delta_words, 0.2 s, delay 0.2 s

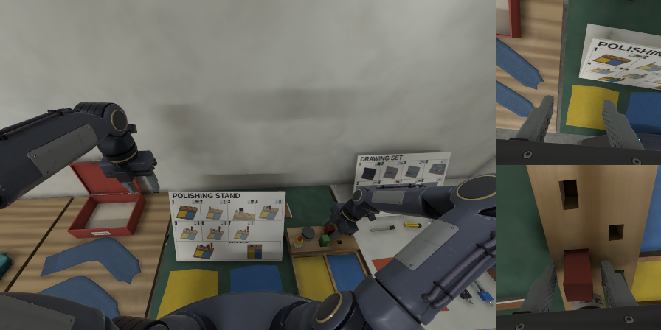R 332 741 360, -30 95 -2, 5 0 -100, 50. L -297 430 336, 0 100 0, 100 0 7, 55. Base. Camera 812, 0 71 71, 100 0 0

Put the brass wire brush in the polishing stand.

R right 8 up 55 near 2 ccw 2 tipright 2 open 1 L right 0 tipaway 0 B500500500
